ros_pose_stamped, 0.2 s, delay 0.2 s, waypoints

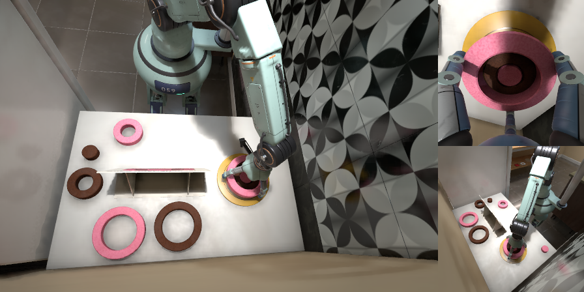R 457 273 49, 0 0 -100, 0 100 0, 142, tips 0 -84 145, 70 38 147, -70 38 147. Base. Camera 663 33 792, -39 17 -91, 5 98 17
pose: {position: {x: 0.4571, y: 0.2734, z: 0.0486}, orientation: {x: -0.001, y: -1.000, z: 0.000, w: 0.000}}
gripper: {position: 0.1421}
thumb: {thumb_x: 0.0000, thumb_y: -0.0842, thumb_z: 0.1452}
index: {index_x: 0.0695, index_y: 0.0381, index_z: 0.1470}
middle: {middle_x: -0.0695, middle_y: 0.0379, middle_z: 0.1468}
base: {forward: 0.0000, left: 0.0000, turn_left: 0.000}

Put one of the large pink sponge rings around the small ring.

pose: {position: {x: 0.4571, y: 0.2734, z: 0.0286}, orientation: {x: -0.001, y: -1.000, z: 0.001, w: 0.000}}
gripper: {position: 0.1301}
thumb: {thumb_x: 0.0010, thumb_y: -0.0730, thumb_z: 0.1490}
index: {index_x: 0.0615, index_y: 0.0301, index_z: 0.1501}
middle: {middle_x: -0.0610, middle_y: 0.0296, middle_z: 0.1499}
base: {forward: -0.0007, left: -0.0003, turn_left: 0.000}
